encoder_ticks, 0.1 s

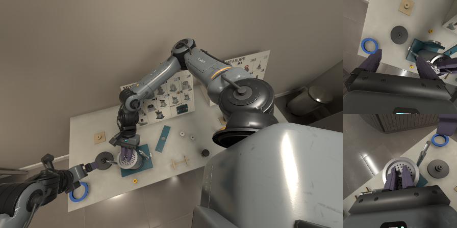R joints 58 57 -84 113 -43 7 -133, 399 -103 195, 0 71 -71, 100 0 0, 17. L joints 97 14 -113 87 -54 3 -63, 540 -7 239, 15 -23 -96, -75 -66 4, 94. Torso joints 537. Camera 174 -60 849, 10 -43 -90, -97 -22 0
2712,2700,1097,3331,1559,2132,532,17,3157,2203,761,3042,1435,2084,1330,94,537

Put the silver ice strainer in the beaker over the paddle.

2705,2700,1095,3328,1568,2128,523,0,3157,2203,761,3043,1435,2084,1330,94,537
